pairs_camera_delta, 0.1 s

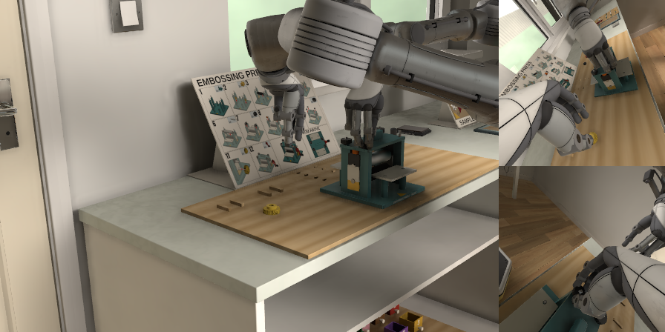R 260 -55 1432, 4 95 30, -52 28 -81, 8, tips 17 38 133, 27 61 134, 6 63 134, -11 44 67. L 85 -60 1307, 3 96 29, -27 29 -92, 29, tips 15 -28 134, 25 -73 136, 7 -73 135, -11 -44 72. Base. Camera 1281, -3 -96 -29

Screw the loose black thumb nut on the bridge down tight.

R: position x=+0 y=+0 z=-1 rotation rx=+0.6 ry=+20.9 rz=+7.0 grip=-8 thumb thumb_x=+2 thumb_y=+20 thumb_z=-7 index index_x=-3 index_y=-8 index_z=-2 middle middle_x=+0 middle_y=-9 middle_z=-3 ring ring_x=+0 ring_y=+1 ring_z=-3 | L: position x=+0 y=+0 z=+0 grip=-1 thumb thumb_x=+0 thumb_y=+0 thumb_z=+0 middle middle_x=+0 middle_y=+0 middle_z=+0 ring ring_x=+0 ring_y=+0 ring_z=+0 | base forward=+0 left=+0 turn_left=+0.0
